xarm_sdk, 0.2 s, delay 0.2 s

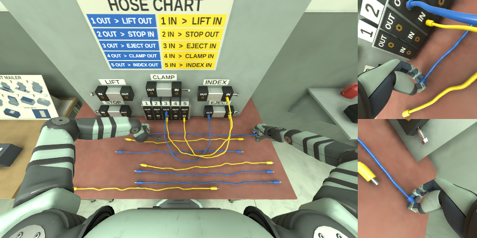R 522 -483 834, 3 -8 -100, 100 -1 3, 11, tips 11 24 106, 20 47 106, 5 48 105, -8 34 55. L 513 199 846, 2 14 -99, -99 -11 -4, 8, tips 12 -26 105, 20 -47 105, 6 -46 105, -9 -36 46. Base. Head 0 54. Camera 124 2 1546, 58 0 -81, 0 -100 0
right.set_servo_cartesian([521.9, -483.2, 833.6, 178.2, 4.5, 89.1])
right.set_gripper_position(117)
right.move_thumb(10.8, 23.8, 105.5)
right.move_index(20.4, 47.0, 106.3)
right.move_middle(5.2, 48.1, 105.1)
right.move_ring(-8.2, 33.8, 55.1)
left.set_servo_cartesian([513.1, 199.2, 846.3, -177.8, 8.0, -83.2])
left.set_gripper_position(84)
left.move_thumb(12.3, -26.3, 104.6)
left.move_index(19.5, -47.2, 105.1)
left.move_middle(5.6, -46.4, 105.1)
left.move_ring(-9.1, -36.5, 46.4)
base.move(0.0, 0.0, 0.0)
head.move(0.1, 54.3)

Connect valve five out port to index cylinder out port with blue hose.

right.set_servo_cartesian([521.2, -483.3, 845.1, 178.0, 7.7, 89.4])
right.set_gripper_position(0)
right.move_thumb(14.0, 44.1, 99.3)
right.move_index(18.4, 40.0, 102.2)
right.move_middle(4.7, 40.5, 102.0)
right.move_ring(-8.2, 33.8, 52.1)
left.set_servo_cartesian([514.6, 197.0, 846.0, -177.8, 8.2, -83.2])
left.set_gripper_position(0)
left.move_thumb(13.6, -43.1, 98.8)
left.move_index(18.7, -40.0, 102.2)
left.move_middle(4.5, -35.8, 99.4)
left.move_ring(-9.1, -36.5, 46.3)
base.move(0.3, 0.0, 0.0)
